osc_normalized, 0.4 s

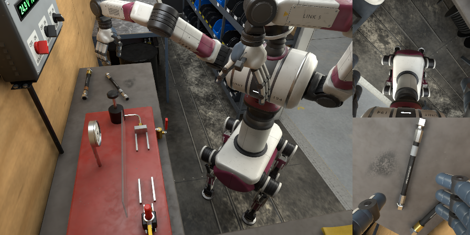R 379 -684 194, 0 1 -100, 100 -6 0, 64, tips 0 -42 145, 23 39 147, 0 39 147, -23 39 147. L 460 0 333, 0 0 -100, 0 -100 0, 126, tips 0 76 145, 23 -74 147, 0 -74 147, -23 -74 147. Camera 1071 182 751, -61 -43 -67, -57 82 0

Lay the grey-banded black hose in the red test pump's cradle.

[-0.046, -0.100, -0.282, -0.003, -0.004, -0.413, 0.19, 0.000, 0.032, 0.000, 0.000, -0.035, 0.000, 0.000, -0.035, 0.000, 0.000, -0.035, 0.000, 0.000, 0.000, 0.000, 0.000, 0.000, 0.000, -1.00, 0.000, 0.000, 0.000, 0.000, 0.000, 0.000, 0.000, 0.000, 0.000, 0.000, 0.000, 0.000]
